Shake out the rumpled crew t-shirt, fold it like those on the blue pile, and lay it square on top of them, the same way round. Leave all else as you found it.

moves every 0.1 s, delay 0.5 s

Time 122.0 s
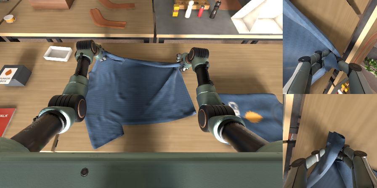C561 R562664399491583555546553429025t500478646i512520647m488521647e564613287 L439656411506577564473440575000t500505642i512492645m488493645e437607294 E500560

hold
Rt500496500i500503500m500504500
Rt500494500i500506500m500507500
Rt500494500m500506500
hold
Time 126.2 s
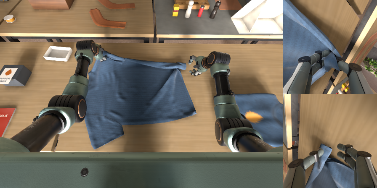C561 R578660388486582556535557425035t500475644i512527646m488527646e578618276 L439655411506577564473440575000t500505642i512492645m488493645e437607294 E500560

R494501502
R495500506
R495500509
R495500513
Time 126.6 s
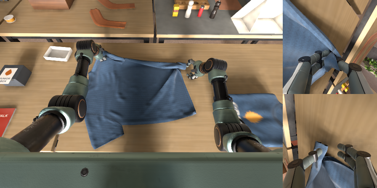C561 R574665386483580558528560426039t500472645i512527647m488527647e578620272 L439655411506577564473440575000t500505642i512492645m488493645e437607294 E500560

R495500516m500501500
R496500518
R496500518m500502500
R497499512
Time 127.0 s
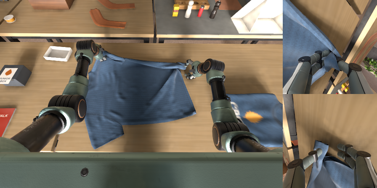C561 R572667387482579559527561426039t500471645i512527647m488527647e576620273 L439655411506577564473440575000t500505642i512492645m488493645e437607294 E500560

Ri500501500
Rm500503500
hold
hold
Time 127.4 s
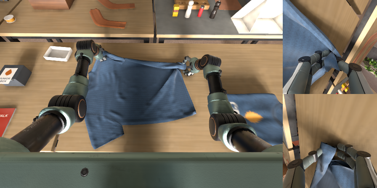C561 R571667394482579559527561426038t500471645i512527646m488526646e574616280 L439655411506577564473440575000t500505642i512492645m488493645e437607294 E500560

Rm500503501
R500500499
R501500499
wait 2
R500501500t500501500i500499500m500500501
Rt500507498i500495499m500496499
R500502500t500515496i500489498m500489498
R499502500t500518495i500487497m500487497
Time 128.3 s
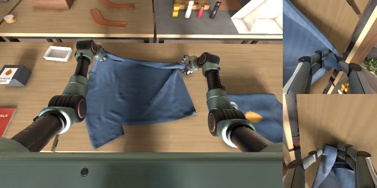C561 R570667397482579559527561426039t500471645i512527646m488527646e573614283 L439655411506577564473440575000t500505642i512492645m488493645e437607294 E500560

Rt500522491i500482494m500482494
R499499500t500519492i500483494m500483494
Ri500486496m500487496
R499499499t500507499i500493499m500491499
Rt500504500i500496500m500494499
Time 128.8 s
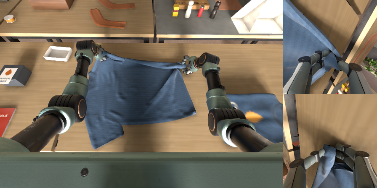C561 R570668397482579558527561426028t500478644i512523645m488522645e572614284 L439655411506577564473440575000t500505642i512492645m488493645e437607294 E500560

Rt500506499i500494499m500492498
R499499499
Rt500510496i500491497m500489496
hold
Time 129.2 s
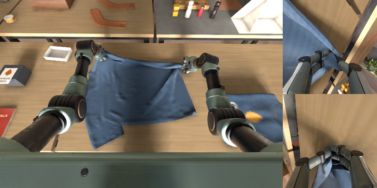C561 R570668397482579559527561426000t500495639i512507642m488509643e572614284 L439655411506577564473440575000t500505642i512492645m488493645e437607294 E500560

R500499499t500513494i500489495m500486495
Rt500515492i500486494m500484493
R500499500t500516491
Ri500485493m500483492
Rt500517491
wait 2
Rt500517490m500482491
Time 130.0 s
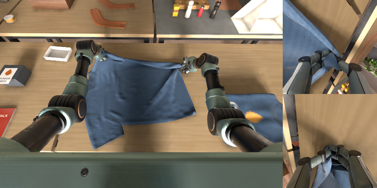C561 R570669397482579559527561426000t500495641i512506644m488509645e572614284 L439655411506577564473440575000t500505642i512492645m488493645e437607294 E500560

hold
Ri500485492
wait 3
R501492499
R502486500500501500500
R502483501500502500500
R502483502500502500500
R502484503
R502485504500502500500
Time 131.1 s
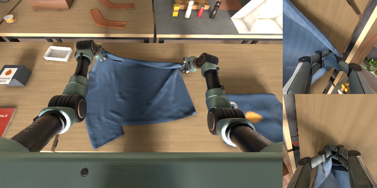C561 R570668397482579559527561426000t500496641i512506644m488509645e572614284 L439655411506577564473440575000t500505642i512492645m488493645e437607294 E500560

R502486505501502500500 L500498499
R502487507502502500500
R502487508502502500500 L500497499
R502487510502502500500 L500497500
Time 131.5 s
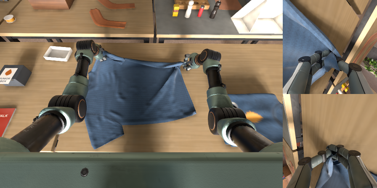C561 R571662399483579559525561425000t500496641i512506644m488509645e572613284 L439655411506577564473440575000t500505642i512492645m488493645e437607294 E500560

R501488512502502501500 L500497500
R501488514502502501500 L500496500
R502488516502502500500 L500495500
R502488517502502500500 L500495501
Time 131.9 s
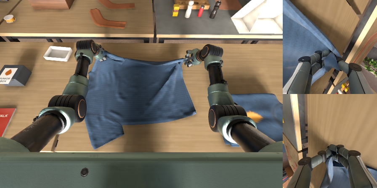C561 R572656402485578561523563425000t500496641i512506644m488509645e573612286 L439655411506577564473440575000t500505642i512492645m488493645e437607294 E500560

R501489518502502501500 L500496501
R501490518 L500495500
R501494510501501500500
L499498499
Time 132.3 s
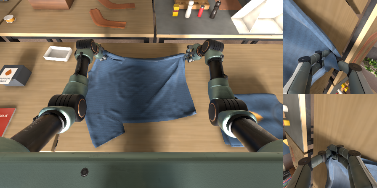C561 R572652407485576563521564426000t500496641i512506644m488509645e572608290 L439655411506577564473440575000t500505642i512492645m488493645e437606294 E500560

hold
hold
hold
hold
